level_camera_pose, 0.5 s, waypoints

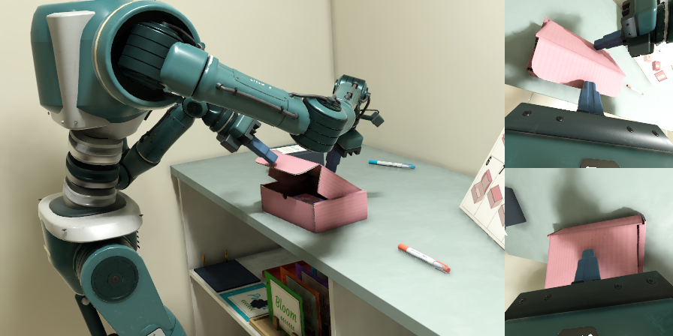R 148 425 1583, -21 91 37, 45 43 -78, 0. L 11 379 1542, 71 70 9, 46 -37 -81, 0. Base. Camera 1338, -2 25 97, 100 8 0
R537606646479591537545543422000 L503595636571570509546463419000 B500500500

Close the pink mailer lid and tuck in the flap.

R537607646479591537545542421000 L506595631570571507546463420000
